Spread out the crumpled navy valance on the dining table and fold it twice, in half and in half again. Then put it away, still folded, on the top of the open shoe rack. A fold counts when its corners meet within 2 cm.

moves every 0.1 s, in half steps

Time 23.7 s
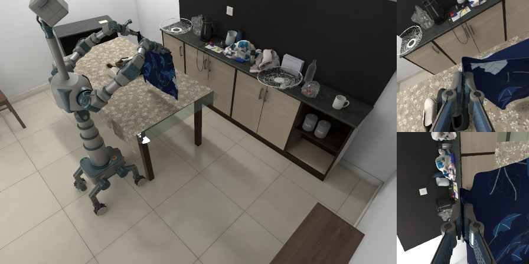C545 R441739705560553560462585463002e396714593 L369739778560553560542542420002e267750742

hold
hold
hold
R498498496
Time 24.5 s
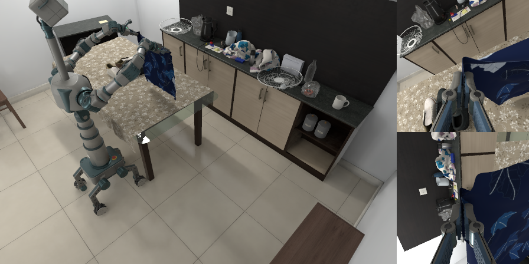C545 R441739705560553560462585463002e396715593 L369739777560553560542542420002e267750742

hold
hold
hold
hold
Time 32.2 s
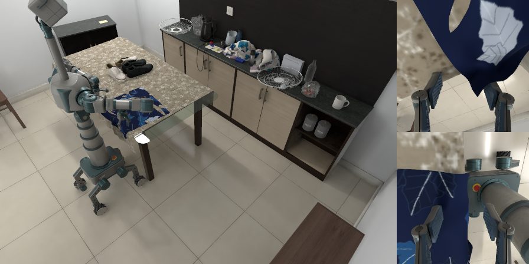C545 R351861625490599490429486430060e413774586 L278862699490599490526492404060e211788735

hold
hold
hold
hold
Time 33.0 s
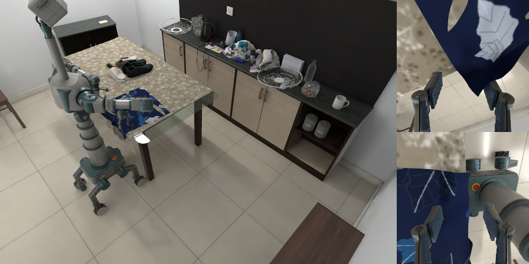C545 R352857626489599489430485431060e413773585 L277857699487598486526490404060e212787735

R524432520497500503500 L509422507493498509500
R531438526 L524428520503492501500
R535460526502500499500 L533452527506480498500
R539482525503500497500 L537478532507472497500
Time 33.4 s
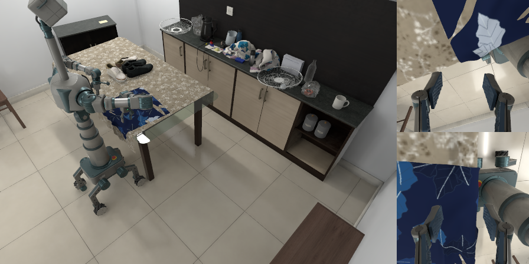C545 R359847632489599489430484430060e414764582 L283845704487598486536491407060e214783737

R542492523502500495500e501484497 L540492533508466499500
R542494523504500494500 L540494533508464499500
R541494524505500496500 L539492531507466497500e523500508
R541492524505500496500 L539492531507466497500e525496507
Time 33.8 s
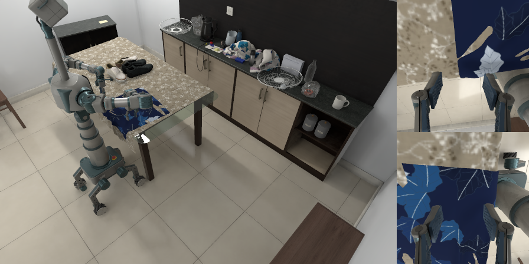C545 R368846637492599492429488430060e414762581 L291844711492599488558495419060e218784739

R540494522505500496500 L539492531508466499500
R541494524505500496500 L539494531508466499500
R541494524505500496500 L539494531507466497500
R542492523505500496500 L539492531507466497500
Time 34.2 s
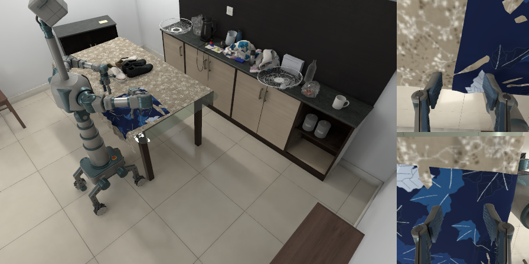C545 R377845643494600495429492430060e414760580 L300844718496600491577498437060e224785740

R540492522504500494500 L537492532509466496500
R540494522504500494500 L539492531510466498500
R541494524505500496500 L539492531508466499500
R541494524505500496500 L539492531507466497500
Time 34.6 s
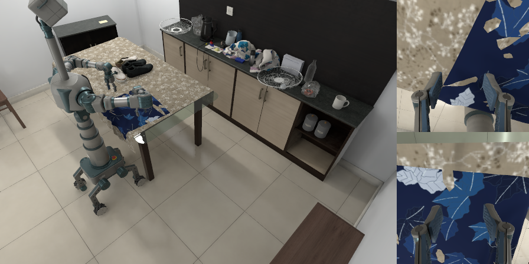C545 R386844648498600497429496430060e414760580 L309842726498600496591500459060e230786741

R541494524505500496500 L540494533507466497500
R541496526505500496500e499496513 L543496534506466498500
R547502528503502497500e499498518 L549504538504466500500
R550508531501504497500e499508522 L554510540503466501500
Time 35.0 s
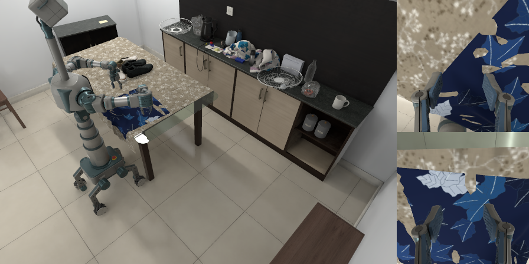C545 R396845654500600499428499430060e414760582 L319843734499600499599501483060e238788742

R548510532500504500500e498508527 L557512541502466499500
R547512530500504500500 L557514541502464499500
R548508532 L557514543503464501500
R550508531502504499500 L559512542502466499500
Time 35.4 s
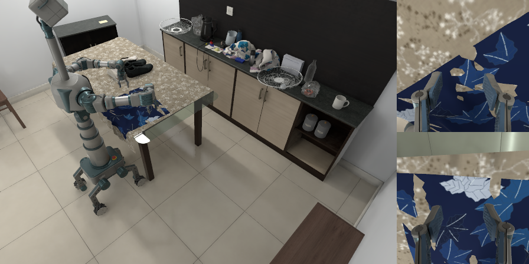C545 R407848661499600499427498432060e413762588 L332847743498600499599502510060e250790742

R550510531 L558512540502466499500
R548510532500504500500 L557512543502466499500
R548510532 L557512543502466499500
R548510532500504500500 L559512542502464499500
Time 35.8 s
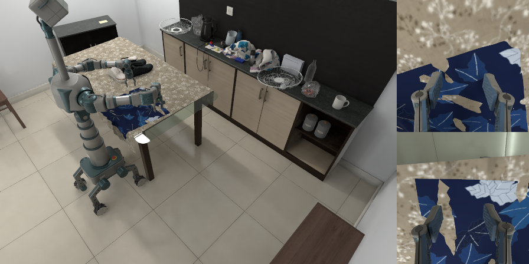C545 R418851668498600498425497434060e412765595 L345850753498600498594502535060e264792739

R548510532 L559512542502464499500
R548508532501504497500 L559512542503466501500
R548508532501504497500 L557512543503466501500
R545508529 L554510540504468498500
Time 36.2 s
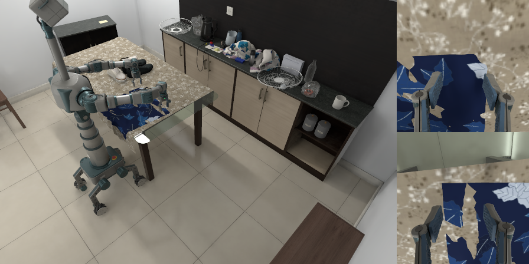C545 R429853675498600498423497436060e410769603 L358854762497600497581504558060e283790733

R527506517 L532504523504480498500
L509498507
L497496499
hold
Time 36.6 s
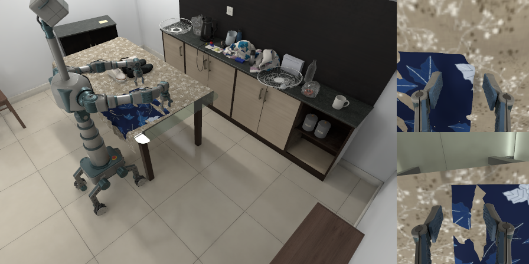C545 R431854677498600499423498436060e409771606 L361854764498600498578503563060e290789729

R497496499500502500500
hold
L495498498
L493496499
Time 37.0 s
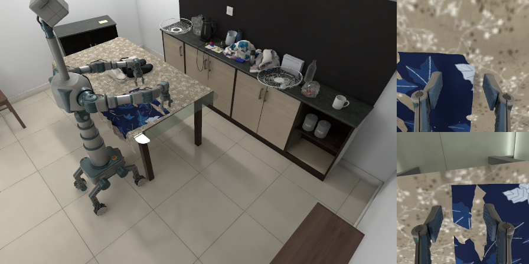C545 R431854677498600498422497437060e409771606 L361854764498600498578503563060e290789729

L493496499
hold
hold
hold
R504532494 L511532485
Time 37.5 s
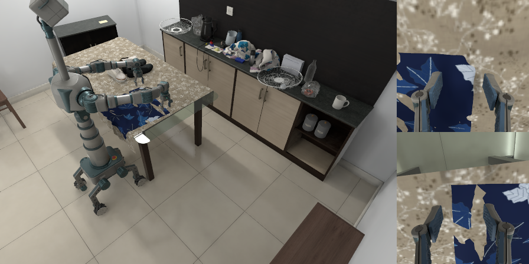C545 R431854677498600498422497437060e409771606 L360854764498600498578503563060e289789730

R509564490 L521564474
R508562492 L517560478
R503534497 L505534491
R497512497 L496512495
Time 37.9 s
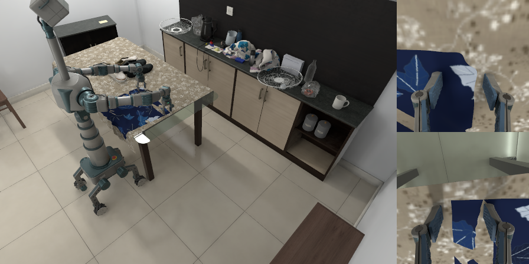C545 R433866676498600498422497437060e407778609 L364865761498600498578503563060e296793723

L491504495
hold
hold
R497500499498500501460 L494502496498500501460
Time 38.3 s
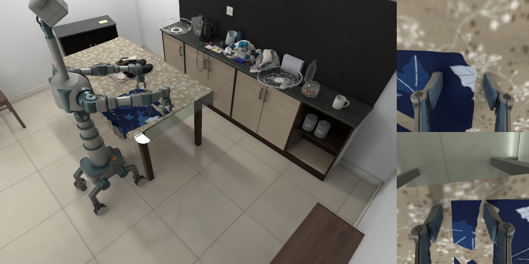C545 R433866676498600499422498437060e407778608 L364866761499600499578502563060e296793723

R497498499498500501460 L494498496498500501460
R497498499498500501460 L494498496499500503460
R497502497498500501460 L492502497499500503460
R496504495498500501490 L494506496499500503490
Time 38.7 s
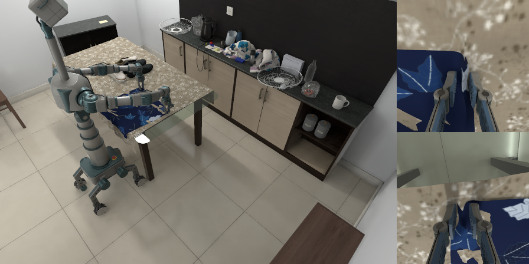C545 R433865676498600499422498437008e407778609 L364865761499600499578502563008e296793724

R498504496500500500495 L494504496498500501495
hold
L495504498500500500493
L495504498
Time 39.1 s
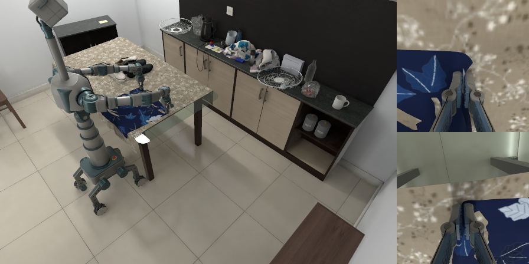C545 R433865676498600499422498437003e407778608 L364865761499600498578502563002e296793723

L494504496501500502495
hold
hold
hold
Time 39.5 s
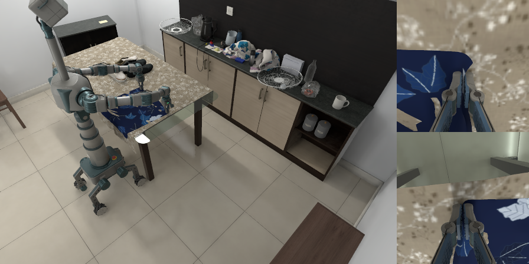C545 R433865676498600499422498437002e407778608 L364865761498600499578502563002e296793723

hold
hold
hold
hold
